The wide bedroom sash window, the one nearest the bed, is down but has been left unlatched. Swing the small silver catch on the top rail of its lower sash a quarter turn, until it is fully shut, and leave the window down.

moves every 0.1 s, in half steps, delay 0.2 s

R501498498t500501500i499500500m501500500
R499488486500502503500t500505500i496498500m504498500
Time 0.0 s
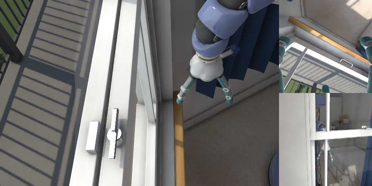C556 R527677368500600500495500400142t500418647i571541647m429541647e587615394

R491472465499508510500t500506500i495497500m505497500e498494485
R483448443497514516500t500507502i496497502m504497502e499486477
R481430430496518520500t500514503i481489504m519489504e499478470
R482412423494518522500t500509499i491495499m509495499
R484400415495518524500t500506498i494497498m506497498
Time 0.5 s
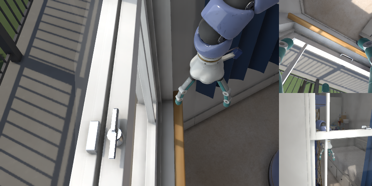C556 R524670360492600499489498401130t500428648i563536649m437536649e586613391

R486394416493520523500t500503498i499499497m501499497
R486392419493520523500t500504500i499500499m501500499
R486390424492518522500t500506500i497498500m503498500e513446442
R485388426492516522500t500502500i497498500m503498500e516444437
R487386427492516522500t500502500e515442431
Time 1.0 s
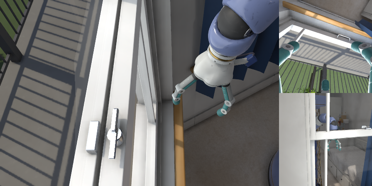C556 R520647342475597496475490404109t500438647i554531647m446531647e588602379

R485384426492516522500t500502500i494497500m506497500e515444422
R482386426492516522500t500514500i482490499m518490499
R478390428490516521500t500504500i494496500m506496500
R471390427489516522500t500498500i505503500m495503500
R464394429489516522500
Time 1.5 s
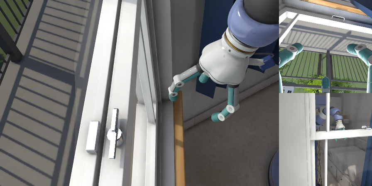C556 R515622326460591494466479408083t500447647i541524647m459524647e591590362

R457396428489516522500
R450404430490516521500
R446410434490514521500
R445418441490512521500
R451432452490510518500
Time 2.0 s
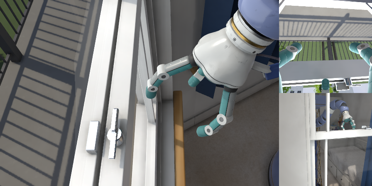C556 R504600310446584492460466415104t500441647i552530647m448530647e593576340

R455444460491508516500
R468464472494506510500
R482480487
R495492496
hold
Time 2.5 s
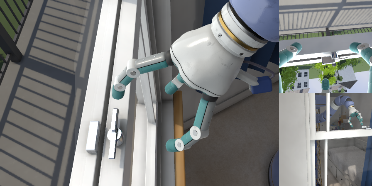C556 R495589302439579491458458420104t500441647i552530647m448530647e592565330

hold
hold
hold
hold
R504496501
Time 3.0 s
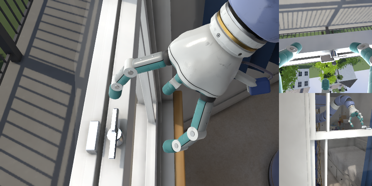C556 R495589302438578491458457420104t500441647i552530647m448530647e592566330

hold
hold
hold
R492508501
R477522501
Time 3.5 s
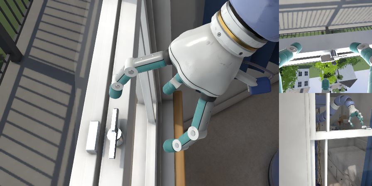C556 R495589302438578491458457420104t500441647i552530647m448530647e592566330

R465538504e484502497
R461550505502500501500e483506501
R468554504e487514502
R476550500
R491544498
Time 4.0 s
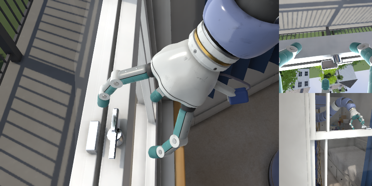C556 R487597302438578491458458420104t500441647i552530647m448530647e589566330

R501530496499500502500
R520516499
R533506502
R541498502
R541498496
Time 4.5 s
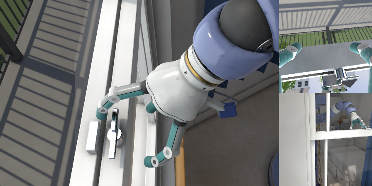C556 R488604302438578491458457420104t500441647i552530647m448530647e590573331

R540498490
R539500486m501499500
R533498481m502499500
R530498475
R521498470m503499499
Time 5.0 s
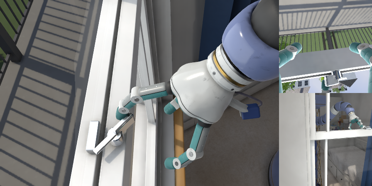C556 R496604300438578491458457420105t500441647i552530647m447530647e594579332

R514498472
R507498477
R503498484m503501500
hold
hold
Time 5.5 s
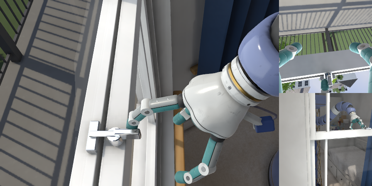C556 R499604295438578491458457420104t500441647i552530647m447527646e596578328

Rm504504501
hold
Rm505505501
R504498498m505506501
R509492508502498501500
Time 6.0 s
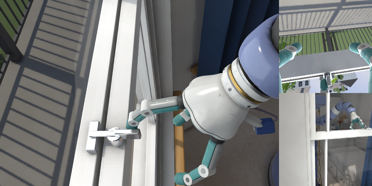C556 R498603295438578491458457420104t500440647i552530647m447527646e596578327

R518484519502498504500t500493499i505503499m499510500e508512521
R537470530501498508500t500492500i506503500m497510500e515526537
R558460534501498511500t500494500m495508500e518534553
R573456532502498513500t500490500i509505500m489506499
R579454522501500511500t500497500i503502500m494499500
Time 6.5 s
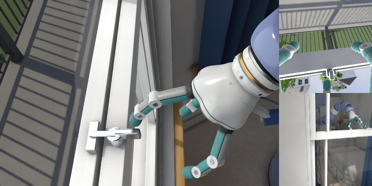C556 R504599299434575491460455420117t500433647i557533647m445537647e598582334

R573462514502500510500t500487500i512507500m486503500
R564470506502500507500t500491500
R541482504t500491500
hold
R507494501t500499500m500499500
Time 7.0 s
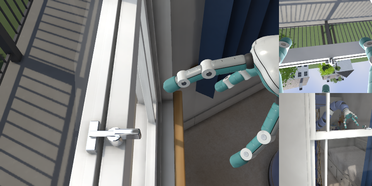C556 R518592302429570491464453419142t500419647i570541647m429542647e601587343

hold
hold
hold
R503498500
hold
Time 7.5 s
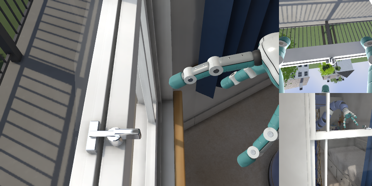C556 R519591302429570491464453419142t500418647i571541647m429541647e601587343

hold
hold
hold
hold
hold
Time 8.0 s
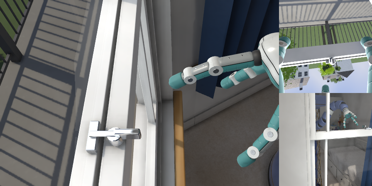C556 R519591302429570491464454419142t500418647i571541647m429541647e601587343

hold
hold
hold
hold
hold
